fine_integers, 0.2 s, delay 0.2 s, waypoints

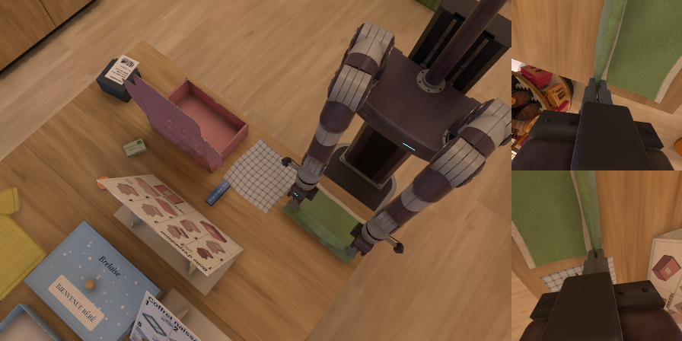R 465 -99 87, 31 6 -95, 95 1 31, 4. L 468 133 87, 31 -5 -95, -95 -3 -31, 8. Base. Camera 873 13 1355, -30 -21 -93, -64 77 4
46505,-9853,8745,20560,21002,3904,422,46806,13270,8746,-20945,20546,-3855,782,0,0,0

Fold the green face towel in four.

41127,-9731,8456,20177,20614,4737,155,41316,13461,8459,-20593,20183,-4730,825,11,48,-2
